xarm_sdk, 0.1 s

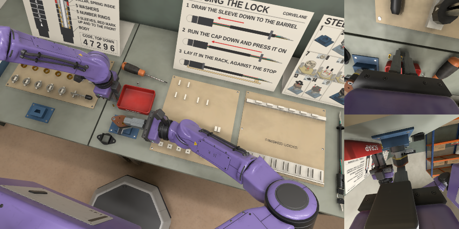R 398 11 85, -7 98 -20, -100 -7 -1, 0. L 490 129 21, 0 0 -100, 100 7 0, 11. Base. Camera 218 -217 787, 34 13 -93, 34 -94 0
right.set_servo_cartesian([398.2, 11.0, 84.8, -177.8, 78.5, -83.5])
right.set_gripper_position(0)
left.set_servo_cartesian([489.7, 129.4, 20.8, 179.8, 0.1, 94.1])
left.set_gripper_position(96)
base.move(0.0, 0.0, 0.0)

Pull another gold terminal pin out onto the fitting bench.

right.set_servo_cartesian([398.7, 10.5, 81.0, -179.2, 77.9, -85.1])
left.set_servo_cartesian([489.8, 129.4, 41.8, 179.9, 0.1, 94.1])
left.set_gripper_position(160)
base.move(0.1, 0.1, 0.0)
